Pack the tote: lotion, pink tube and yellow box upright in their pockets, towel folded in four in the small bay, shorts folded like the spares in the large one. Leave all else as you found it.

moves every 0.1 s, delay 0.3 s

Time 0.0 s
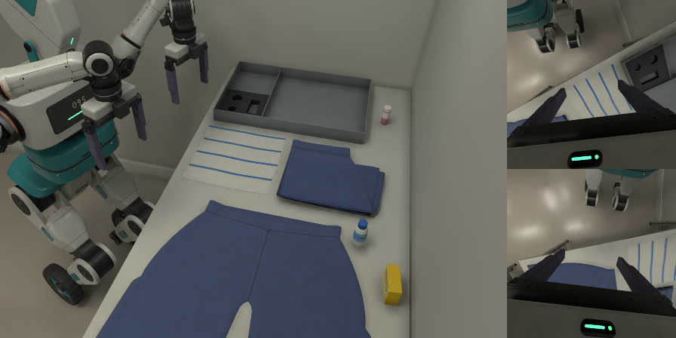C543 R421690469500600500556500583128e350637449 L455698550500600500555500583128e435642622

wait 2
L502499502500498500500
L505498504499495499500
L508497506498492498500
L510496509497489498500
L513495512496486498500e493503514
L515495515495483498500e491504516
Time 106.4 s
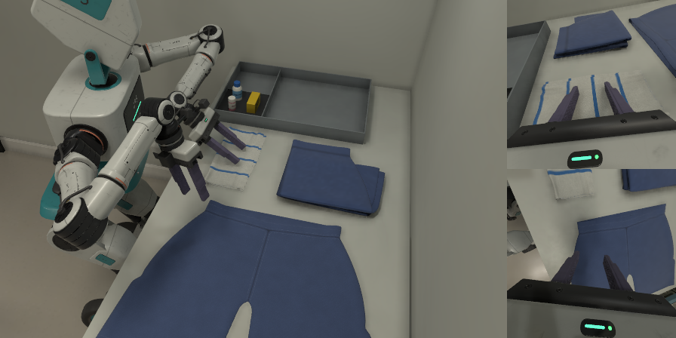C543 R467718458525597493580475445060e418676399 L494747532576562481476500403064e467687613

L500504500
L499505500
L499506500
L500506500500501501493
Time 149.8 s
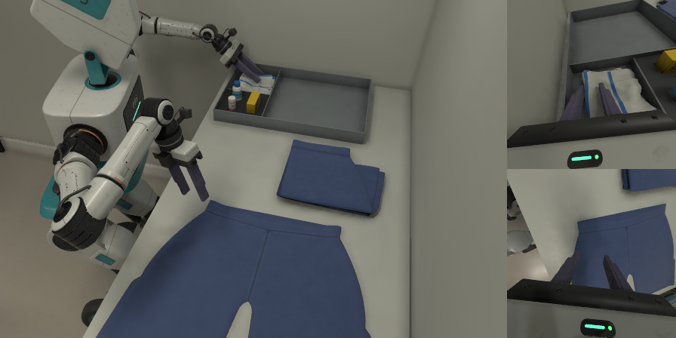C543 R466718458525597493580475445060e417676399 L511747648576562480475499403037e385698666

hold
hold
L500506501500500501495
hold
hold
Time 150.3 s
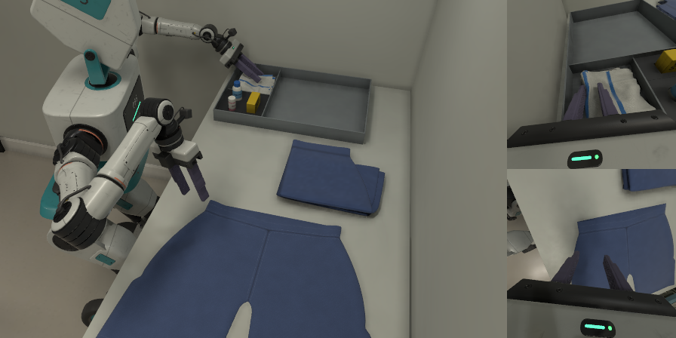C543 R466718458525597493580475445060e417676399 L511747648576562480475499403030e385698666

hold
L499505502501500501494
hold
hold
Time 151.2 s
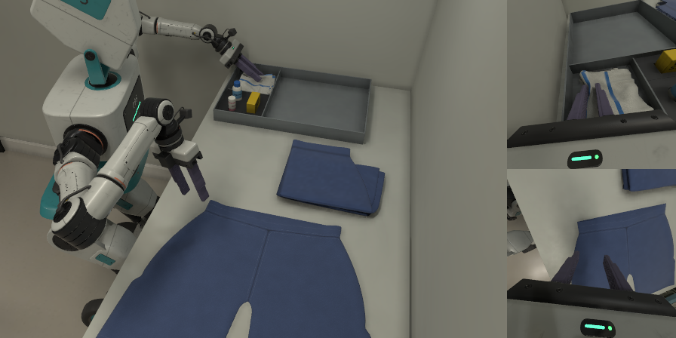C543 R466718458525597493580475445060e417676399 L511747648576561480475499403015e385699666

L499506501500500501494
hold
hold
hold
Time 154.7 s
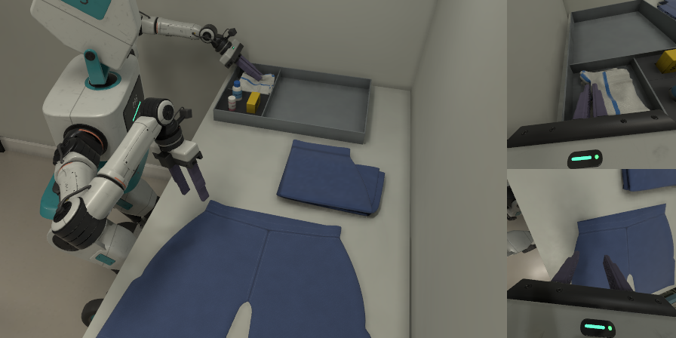C543 R466718458525597493580475445060e417676399 L511747648576561480475499403006e385698666

hold
L499505500
hold
hold
L499506500
hold
hold
hold
L499505500
hold
hold
L499506500
hold
hold
hold
L499505500
hold
hold
L499506500
hold
hold
hold
L499505500
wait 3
L499506500
hold
hold
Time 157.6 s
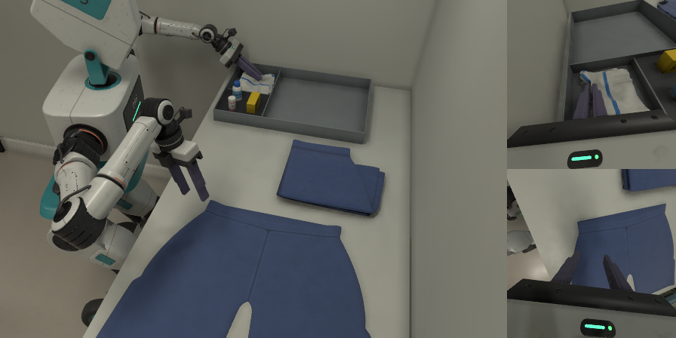C543 R466718458525597493580475445060e417676399 L511747648576561480475499403006e385698666

L499502499
L499498499501500502500
L499491497501500501500
L499484495
L499481495500500500490
L500480495
L499480494
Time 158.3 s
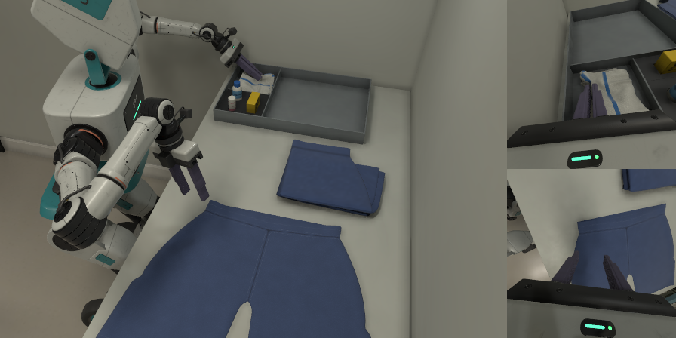C543 R466718458525597493580475445060e417676399 L511745647575563481475500403006e385698666

L499480493501500500500
L499480493
L499481492501500499500
L498482491
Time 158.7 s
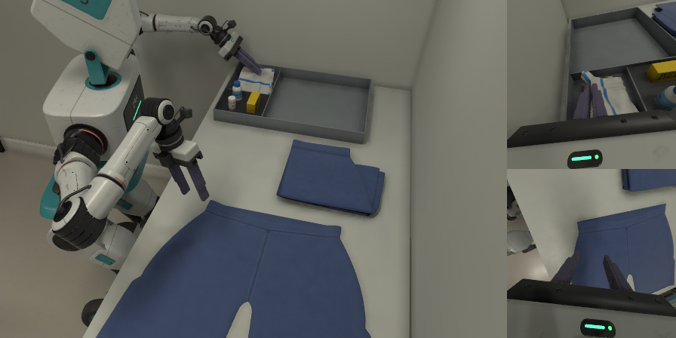C543 R466718458525597493580475445060e417676399 L510737645575563481475500403006e385698666

L498482491501500500500
L498481491502500500500
L498482491
L498482491502500499500
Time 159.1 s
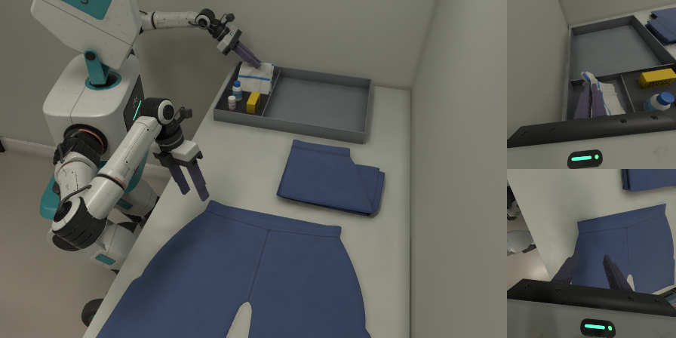C543 R466718458525597493580475445060e417676399 L509728642576562482476501403004e385698666

L498482490
L499482490501500500500
L499482490502501500500
L498482491
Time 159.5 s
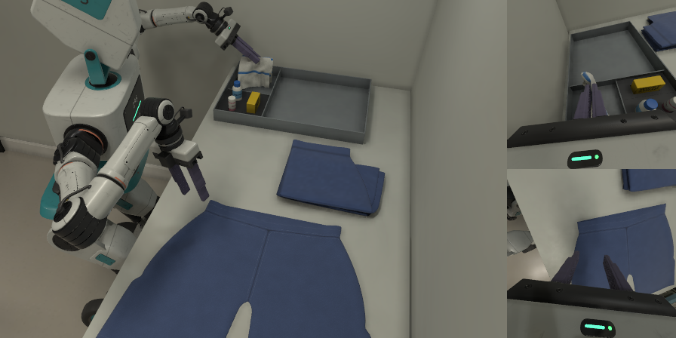C543 R466718458525597493580475445060e417676399 L508720638576562484476504403004e386697666

L498482491501500499500
L498483491501500500500
L498485492502500500500
L499489494
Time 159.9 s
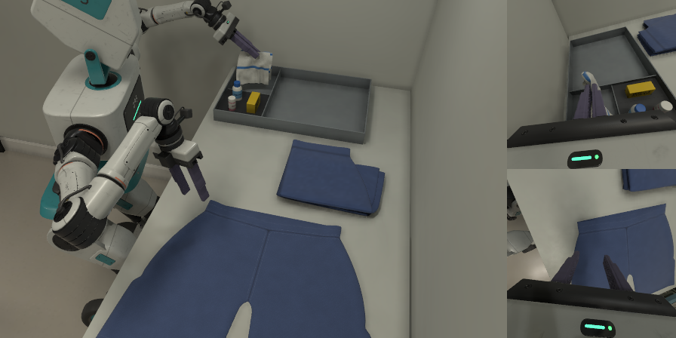C543 R466718458525597493580475445060e417676399 L507712634576563484475506403004e389697667

L500494497
L500497499
hold
hold
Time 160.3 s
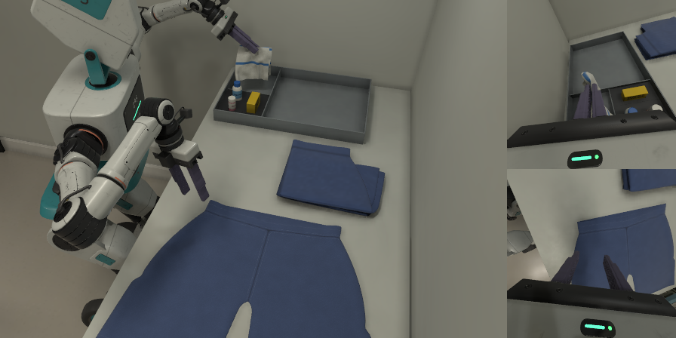C543 R466718458525597493580475445060e417676399 L507706630577563486475509403004e393696667

hold
hold
hold
hold
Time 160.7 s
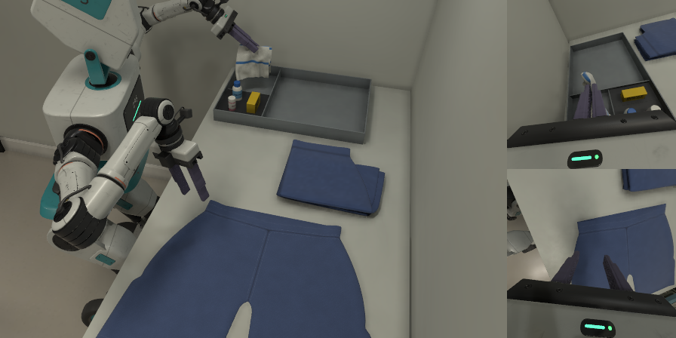C543 R466718458525597493580475445060e417676399 L507705630577563486475508403004e393696667

hold
hold
hold
hold
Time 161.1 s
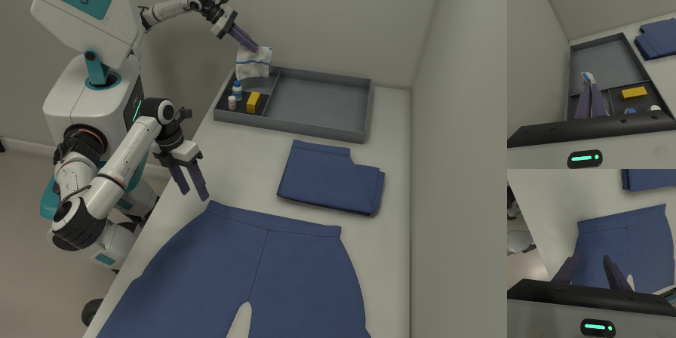C543 R466718458525597493580475445060e417676399 L507705630577563486475508403004e393696667

hold
hold
hold
hold
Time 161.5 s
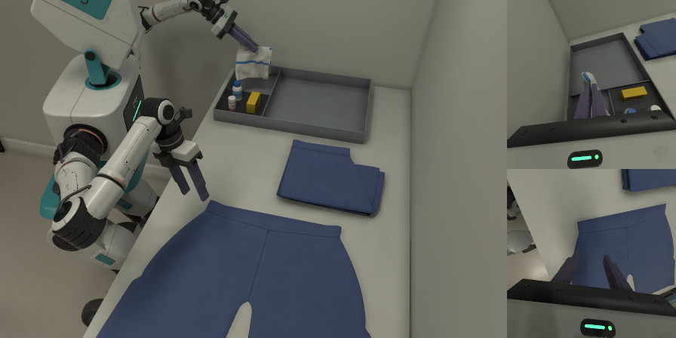C543 R466718458525597493580475445060e417676399 L507705630577563486475508403004e393696667

hold
L500499499498499499500
L500499499496499498500
L500499500494500499500
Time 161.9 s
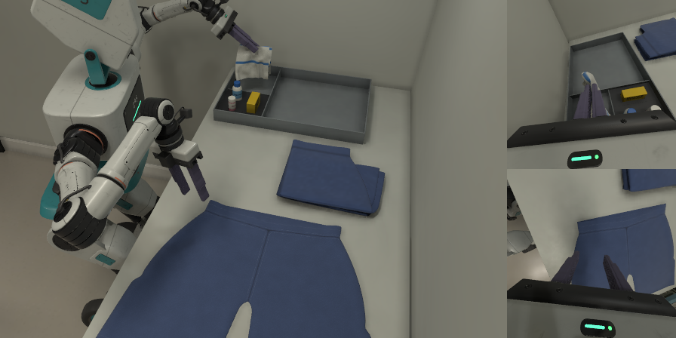C543 R466718458525597493580475445060e417676399 L507705630577563486475508403004e393696667

L500499500491500500500
L500499499489500500500
L500499499489500501500
L500499499489500502500e498503500
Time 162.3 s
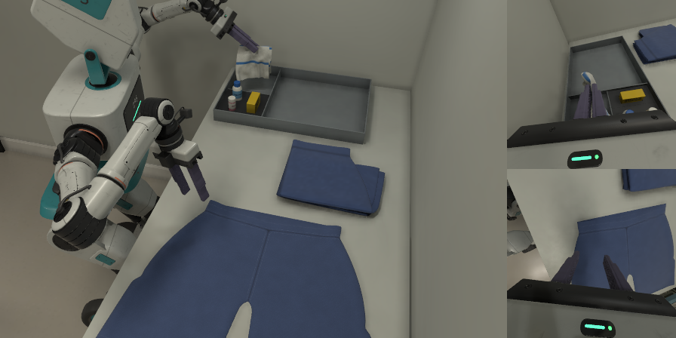C543 R466718458525597493580475445060e417676399 L507705630578561483476503403004e391696667

L500499499488500502500
L499499499488500502500
L499499499489500502500
L500499499489501503500
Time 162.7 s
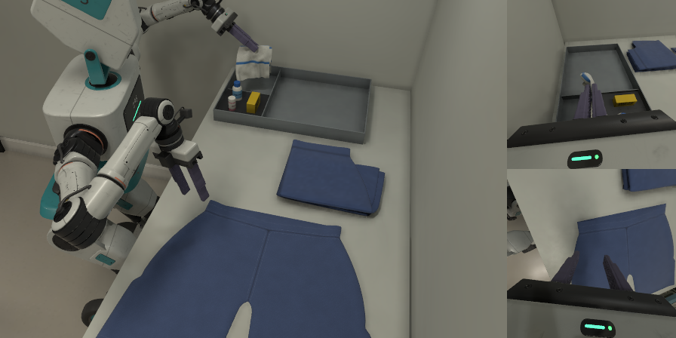C543 R466718458525597493580475445060e417676399 L507704629577558473476487404004e390697667

L500499499489501503500
L499499498489500504500
L499499499489500504500
L499500499490501504500
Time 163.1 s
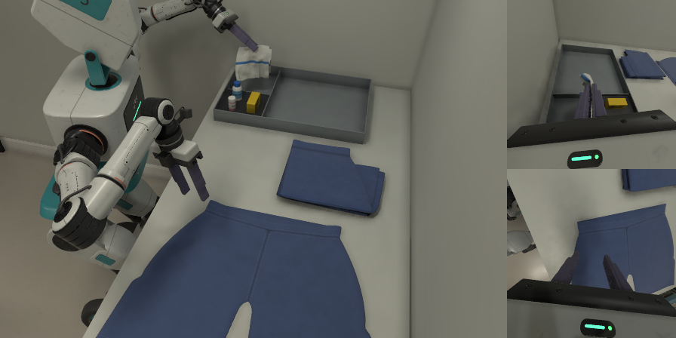C543 R466718458525597493580475445060e417676399 L506704629574556463477469408004e389697667

L499500499492501504500
L500500499494501503500
L500499500496500502500
hold
